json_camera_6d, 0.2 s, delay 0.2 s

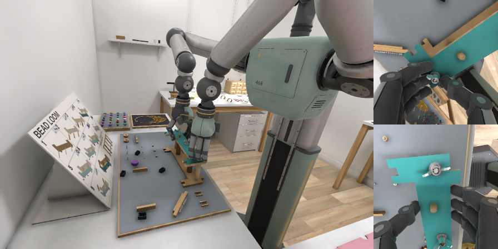R -29 53 796, -8 93 37, 93 -6 37, 45, tips 0 -32 145, 23 30 147, 0 30 146, -23 30 147. L 48 107 633, -9 93 36, 31 -32 89, 13, tips 0 16 145, 23 -14 146, 0 -15 147, -23 -14 147. Camera 456, 9 -93 -37
{"right": {"position": [-0.029, 0.053, 0.796], "rotation": [-0.362, -0.369, 0.856, 0.928, -0.062, 0.366], "gripper": 0.045, "thumb": [0.000, -0.032, 0.145], "index": [0.023, 0.030, 0.147], "middle": [0.000, 0.030, 0.146], "ring": [-0.023, 0.030, 0.147]}, "left": {"position": [0.048, 0.107, 0.633], "rotation": [-0.947, -0.190, 0.260, 0.310, -0.321, 0.895], "gripper": 0.013, "thumb": [0.000, 0.016, 0.145], "index": [0.023, -0.014, 0.146], "middle": [0.000, -0.015, 0.147], "ring": [-0.023, -0.014, 0.147]}}

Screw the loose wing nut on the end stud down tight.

{"right": {"position": [-0.029, 0.055, 0.796], "rotation": [-0.362, -0.369, 0.856, 0.929, -0.063, 0.365], "gripper": 0.030, "thumb": [0.000, -0.029, 0.145], "index": [0.023, 0.029, 0.146], "middle": [0.000, 0.029, 0.146], "ring": [-0.023, 0.029, 0.146]}, "left": {"position": [0.048, 0.108, 0.633], "rotation": [-0.557, -0.348, 0.755, 0.826, -0.139, 0.545], "gripper": 0.012, "thumb": [0.000, 0.016, 0.145], "index": [0.023, -0.014, 0.147], "middle": [0.000, -0.014, 0.147], "ring": [-0.023, -0.015, 0.146]}}
